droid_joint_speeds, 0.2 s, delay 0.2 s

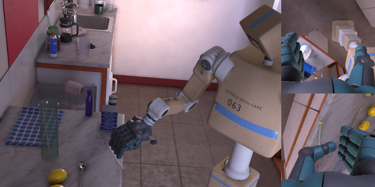R joints -16 25 133 5 -85 24, 391 -399 82, 52 -26 -81, 81 -16 57, 9, tips 0 9 166, 43 44 184, 14 44 184, -14 44 184, -43 44 184. L joints 24 143 119 -32 89 -66, 280 339 547, 0 0 -100, 0 -100 0, 156, tips 0 97 180, 43 -93 183, 14 -93 183, -14 -93 183, -43 -93 183. Torso joints 680. Camera 1377 522 1166, -66 -57 -50, -69 71 10

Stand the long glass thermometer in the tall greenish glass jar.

[-0.10, -0.10, -0.01, 0.03, 0.09, 0.05, 0.94, 0.000, 0.000, 0.000, 0.000, 0.000, 0.000, 0.000, 0.000, 0.000, 0.000, 0.000, 0.000, 0.000, 0.000, 0.000, -0.01, 0.01, 0.00, 0.00, 0.00, -0.01, 0.00, 0.000, 0.000, 0.000, 0.000, 0.000, 0.000, 0.000, 0.000, 0.000, 0.000, 0.000, 0.000, 0.000, 0.000, 0.000, 0.000]
